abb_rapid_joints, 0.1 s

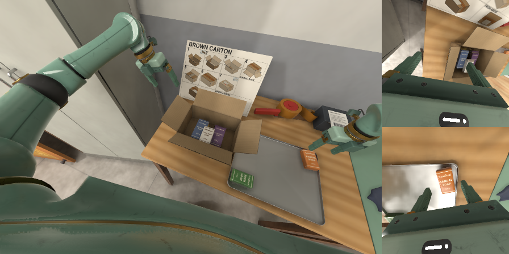R joints 79 66 -90 88 -122 87 -6, 474 -439 98, 0 0 -100, 5 -100 0, 72. L joints 73 44 -57 83 119 -106 -122, 562 239 216, 9 -36 -93, -18 -92 34, 110. Torso joints 338. Base. Camera 135 17 582, 54 14 -83, 25 -97 0
T_ROB_R: MoveAbsJ [78.8,66.4,-89.6,87.7,-122.3,87.3,-6.2], vmax, fine, tool0;
T_ROB_R: g_MoveTo 72.2;
T_ROB_L: MoveAbsJ [72.6,43.9,-56.6,83.4,119.0,-106.0,-122.2], vmax, fine, tool0;
T_ROB_L: g_MoveTo 110.0;
Set_torso [338.4];
Set_base [0.0,0.0,0.0];

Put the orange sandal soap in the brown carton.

T_ROB_R: MoveAbsJ [75.8,66.1,-89.6,87.2,-122.1,83.8,-4.2], vmax, fine, tool0;
T_ROB_L: MoveAbsJ [72.6,43.8,-56.6,83.4,119.0,-106.0,-122.1], vmax, fine, tool0;
Set_base [-0.2,0.0,0.0];
